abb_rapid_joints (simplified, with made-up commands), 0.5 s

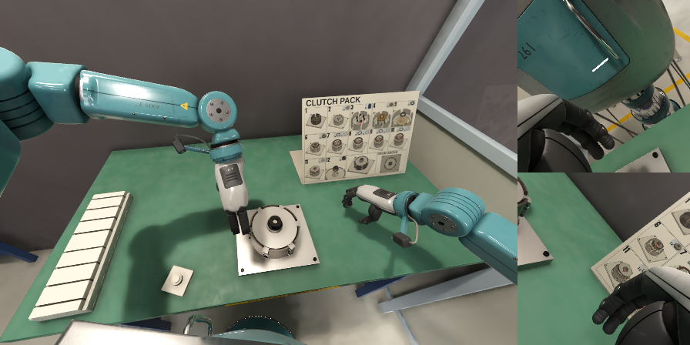R joints 22 61 -31 122 49 -52 15, 445 -246 67, 10 6 -99, 85 52 12, 40, tips 15 19 124, 23 74 125, 7 74 125. L joints 109 29 -111 104 -43 71 85, 340 79 171, 1 -2 -100, 89 45 0, 47, tips 15 -16 124, 24 -77 125, 7 -77 126. Torso joints 341. Base. Camera 136 8 546, 67 7 -74, 10 -100 0
T_ROB_R: MoveAbsJ [21.6,60.6,-31.3,122.0,49.2,-51.8,14.6], v10, fine, tool0;
T_ROB_R: g_MoveTo 40.3;
T_ROB_R: Set_thumb [15.1,19.1,124.2];
T_ROB_R: Set_index [23.3,74.4,125.2];
T_ROB_R: Set_middle [6.5,74.5,125.1];
T_ROB_L: MoveAbsJ [108.7,28.9,-110.9,104.1,-43.2,70.6,85.5], v10, fine, tool0;
T_ROB_L: g_MoveTo 46.7;
T_ROB_L: Set_thumb [15.1,-15.8,124.4];
T_ROB_L: Set_index [23.9,-77.5,125.5];
T_ROB_L: Set_middle [6.8,-77.4,125.6];
Set_torso [340.7];
Set_base [0.0,0.0,0.0];

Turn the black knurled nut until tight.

T_ROB_R: MoveAbsJ [21.7,60.6,-31.4,121.9,49.2,-51.9,14.6], v10, fine, tool0;
T_ROB_R: g_MoveTo 40.1;
T_ROB_R: Set_thumb [15.2,19.1,124.2];
T_ROB_R: Set_index [23.3,74.6,125.2];
T_ROB_R: Set_middle [6.5,74.8,125.1];
T_ROB_L: MoveAbsJ [114.5,43.4,-114.0,117.3,-44.3,64.6,97.5], v150, fine, tool0;
T_ROB_L: Set_thumb [14.9,-15.9,124.4];
T_ROB_L: Set_index [23.8,-77.6,125.5];
